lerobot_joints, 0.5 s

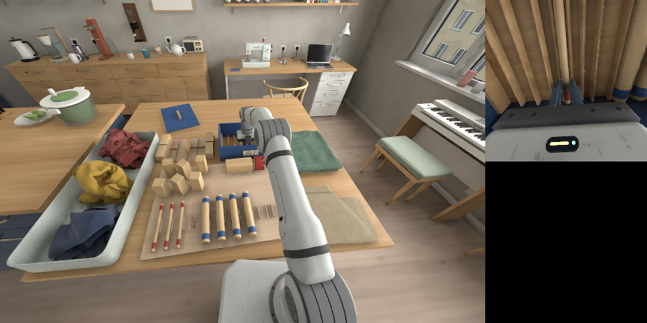R joints -13 64 52 0 67 5, 753 164 872, -5 -2 -100, 15 -99 1, 13. Torso joints 509. Base. Head 3 46. Camera 5 154 1542, 70 3 -72, 5 -100 0
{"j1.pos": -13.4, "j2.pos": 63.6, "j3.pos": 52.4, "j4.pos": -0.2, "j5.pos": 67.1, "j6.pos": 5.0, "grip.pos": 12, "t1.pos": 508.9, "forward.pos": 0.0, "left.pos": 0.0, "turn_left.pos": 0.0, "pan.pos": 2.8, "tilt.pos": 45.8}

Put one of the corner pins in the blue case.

{"j1.pos": -13.3, "j2.pos": 63.8, "j3.pos": 52.3, "j4.pos": -0.2, "j5.pos": 67.0, "j6.pos": 4.5, "grip.pos": 25, "t1.pos": 508.8, "forward.pos": -0.1, "left.pos": 0.0, "turn_left.pos": 0.0, "pan.pos": 2.7, "tilt.pos": 45.8}
